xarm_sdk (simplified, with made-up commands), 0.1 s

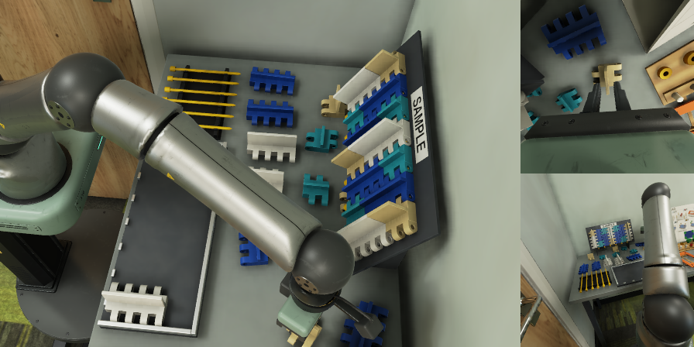R 620 -279 893, -1 0 -100, -48 -88 0, 22. Base. Camera 571 -529 1695, -5 53 -84, 99 10 0
arm.set_servo_cartesian([620.0, -278.7, 893.0, 179.9, 0.4, -28.7])
arm.set_gripper_position(170)
base.move(0.0, 0.0, 0.0)

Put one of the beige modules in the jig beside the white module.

arm.set_servo_cartesian([621.5, -278.9, 891.9, 180.0, 0.3, -28.6])
